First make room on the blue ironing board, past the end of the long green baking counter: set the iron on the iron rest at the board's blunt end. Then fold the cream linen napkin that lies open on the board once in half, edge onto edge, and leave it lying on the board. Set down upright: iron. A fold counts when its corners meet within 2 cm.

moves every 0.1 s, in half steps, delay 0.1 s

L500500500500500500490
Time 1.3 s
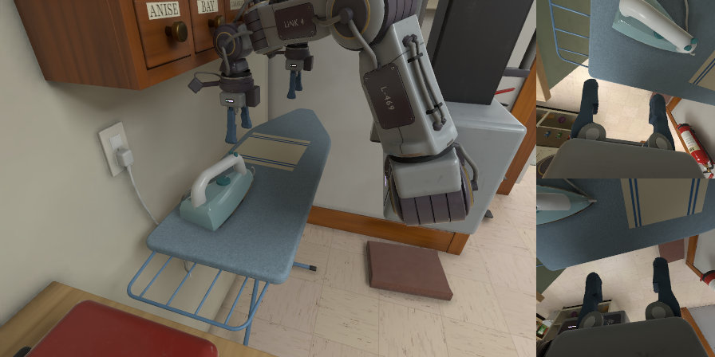C533 R518565467500600500531500595072e575507475 L482568400500600500531500595072e530505354

L500504502500508500500
L499508504498518502500
L495514507496530503500
L493518509497538505500
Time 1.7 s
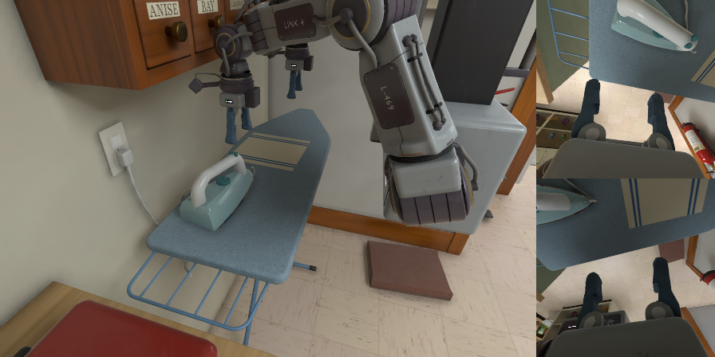C533 R518565467500600500531500595072e575507475 L482569400499600500537501593064e530505355

L494520511497542505500
L494522511497544505500
L494522511497546505500
L494522511497546505500
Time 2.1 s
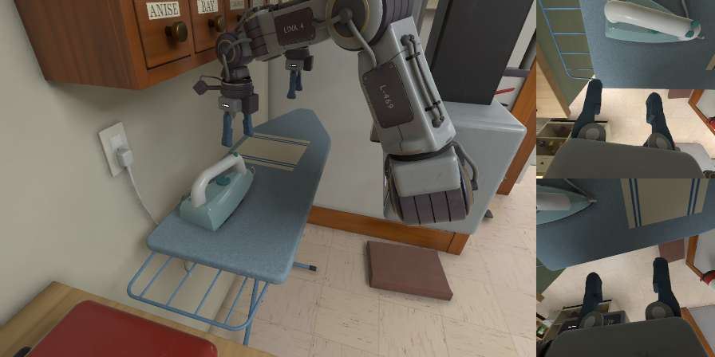C533 R518565467500600500531500595072e575507475 L481572402496600498561504579062e530506358

L494520511497546505500
L494520511497546505500
L494520513497546507500
L494522511497546507500
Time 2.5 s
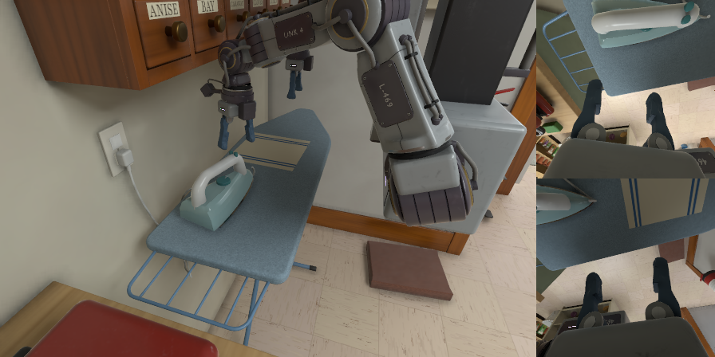C533 R518565467500600500531500595072e575507475 L480576404493600497580507560062e531507361

L494522513497544505500
L494522511497544505500
L492520512497544505500
L494522511497546505500
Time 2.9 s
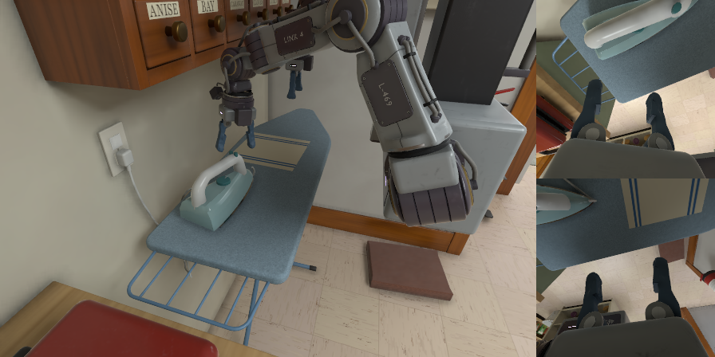C533 R518565467500600500531500595072e575507475 L479579406490599497591510540062e531507364

L494522513499546504500
L494522513497546505500e495506509
L494520513497546507500e495506507
L494520513497546507500e493506505
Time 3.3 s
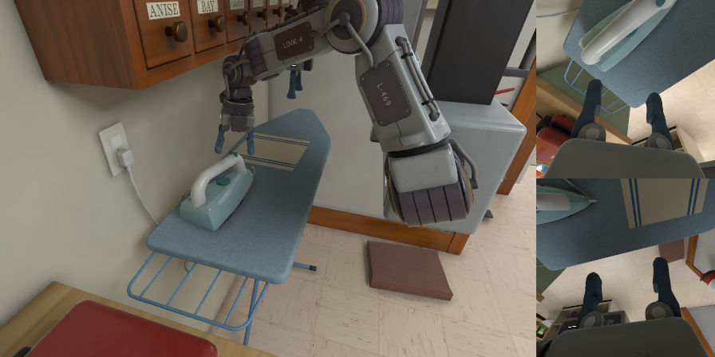C533 R518565467500600500531500595072e575507475 L478583408487599499598513514062e531509366

L494520511497544505500e493508505
L494520511497544505500e490508504
L494520513497546505500e488508504
L494520513497546505500e488508502
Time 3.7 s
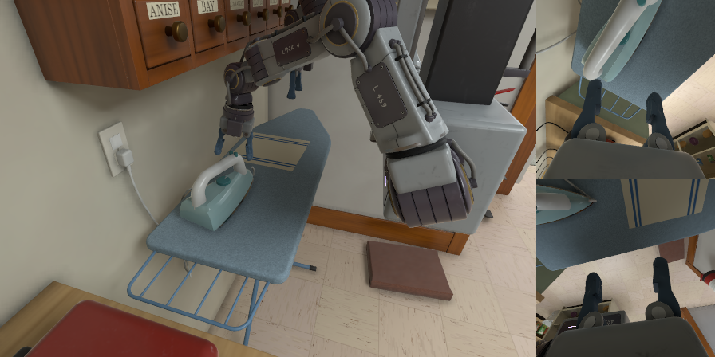C533 R518565467500600500531500595072e575507475 L477586410484599501598516488062e530510367

L494520511497542505500e486508500
L493518509499538504500
L495514507499528504500
hold
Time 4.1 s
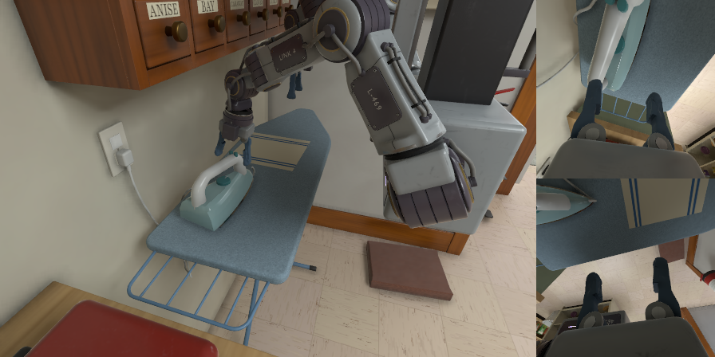C533 R518565467500600500531500595072e575507475 L476590412482598503592518464062e527511367

hold
hold
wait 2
Le486502488
Le477504484
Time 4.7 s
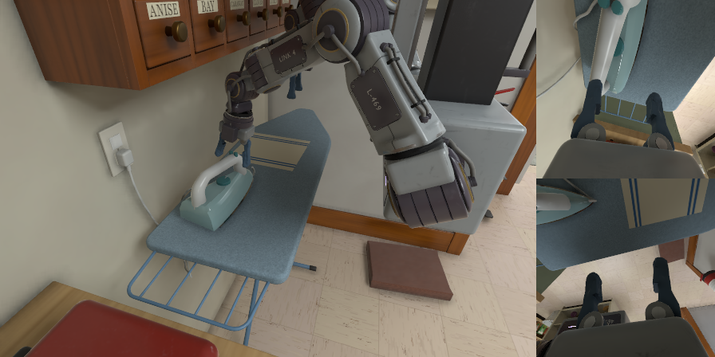C533 R518565467500600500531500595072e575507475 L476590412481598504590519460062e527512368

hold
hold
hold
hold
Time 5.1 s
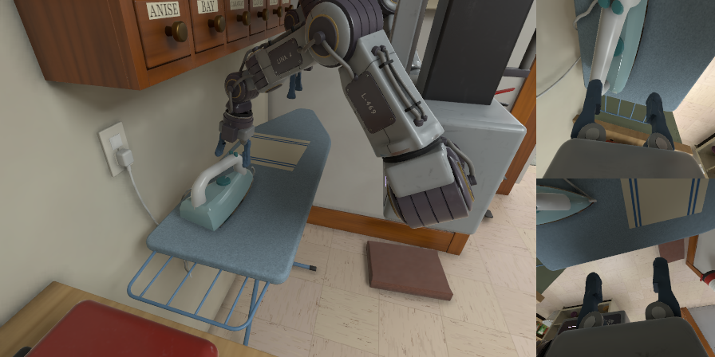C533 R518565467500600500531500595072e575507475 L476590412481598504590519460062e525512366

hold
B505500492
B513501476
B520501463
B521502461
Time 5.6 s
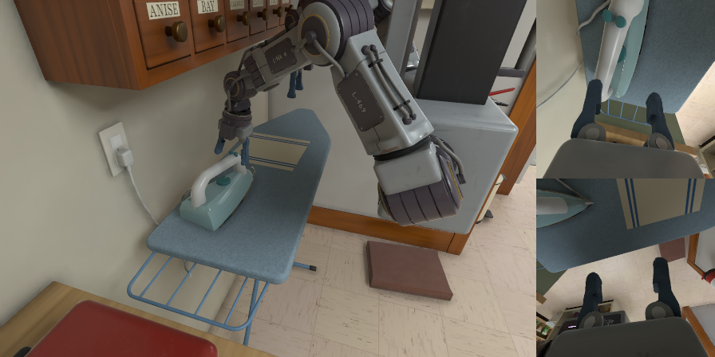C533 R519565472500600500536500593072e576507477 L473590420481598505587519455062e519512370

B515501474
hold
hold
hold
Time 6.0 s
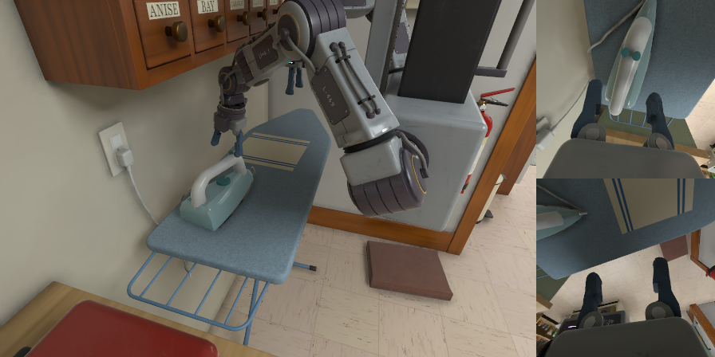C533 R519565476500600500541500591072e576507478 L471590426482598506585519451062e514512374

hold
hold
hold
L496522503
L491544506500502500500
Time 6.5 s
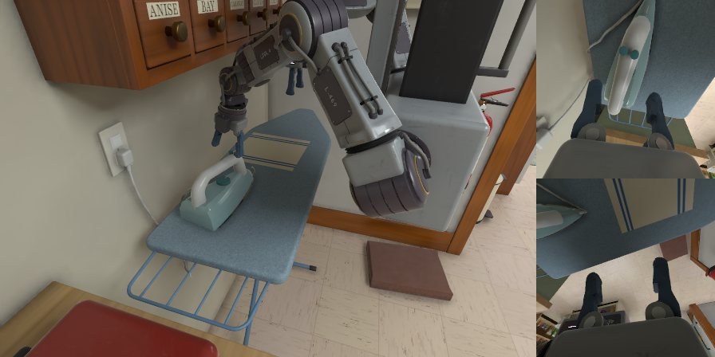C533 R519565476500600500541500591072e576507478 L471590425482598506585519451062e515512374

L487568506500504500500
L485576507500506500500
L485576507
L487568506500504500500
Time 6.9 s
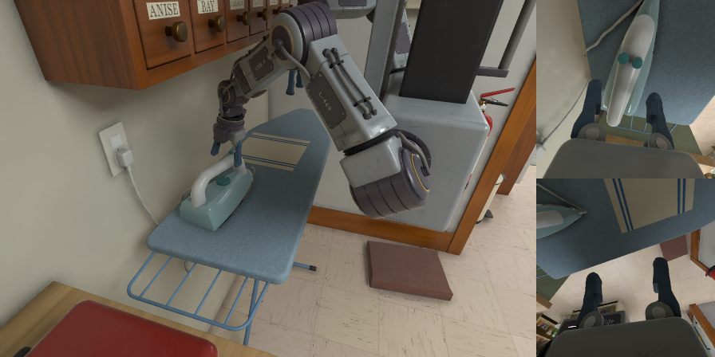C533 R519565476500600500541500591072e576507478 L469599426482598506584518450062e511516377

L491546506
L496524503
hold
L500500498500500502460
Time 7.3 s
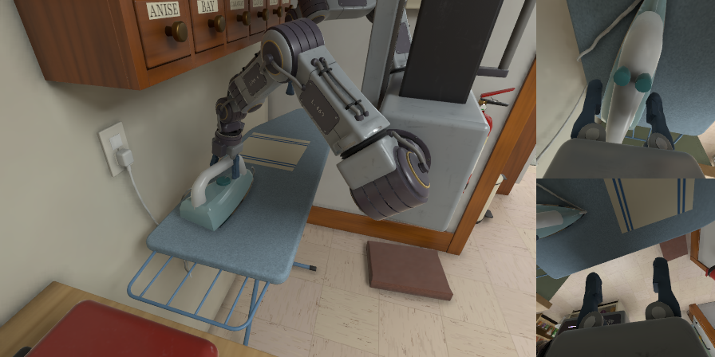C533 R519565476500600500541500591072e576507478 L467608428482598506584518448062e508522380

L500500498500500500460
L500500500500500500460
L500500500500500500460
L500500500500500500460
